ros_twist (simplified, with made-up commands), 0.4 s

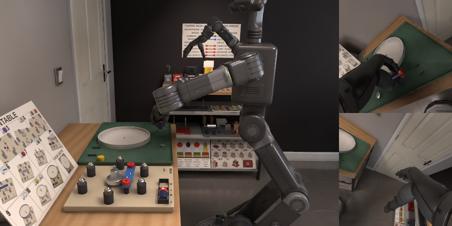R 306 -331 353, 0 0 -100, 100 0 0, 96, tips 15 -12 123, 21 106 124, 4 106 125, -13 107 122, -28 104 102. L 405 53 66, 0 0 -100, -97 -26 0, 19, tips 15 -31 124, 24 -65 125, 6 -65 125, -10 -43 56, -22 -42 51. Base. Camera 40 1368 524, 23 -93 -28, -97 -24 1

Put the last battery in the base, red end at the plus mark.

right_twist: {linear: {x: 0.000, y: 0.000, z: 0.000}, angular: {x: 0.00, y: 0.00, z: 0.00}}
right_gripper: {position: 0.096}
right_thumb: {thumb_x: 0.000, thumb_y: 0.000, thumb_z: 0.000}
right_index: {index_x: 0.000, index_y: 0.000, index_z: 0.000}
right_middle: {middle_x: 0.000, middle_y: 0.000, middle_z: 0.000}
right_ring: {ring_x: 0.000, ring_y: 0.000, ring_z: 0.000}
right_little: {little_x: 0.000, little_y: 0.000, little_z: 0.000}
left_twist: {linear: {x: -0.036, y: 0.145, z: 0.005}, angular: {x: 0.00, y: 0.00, z: 0.00}}
left_gripper: {position: 0.004}
left_thumb: {thumb_x: 0.000, thumb_y: 0.000, thumb_z: 0.000}
left_index: {index_x: 0.000, index_y: 0.000, index_z: 0.000}
left_middle: {middle_x: 0.000, middle_y: 0.000, middle_z: 0.000}
left_ring: {ring_x: 0.000, ring_y: 0.000, ring_z: 0.000}
left_little: {little_x: 0.000, little_y: 0.000, little_z: 0.000}
cmd_vel: {linear: {x: 0.000, y: 0.000}, angular: {z: 0.000}}
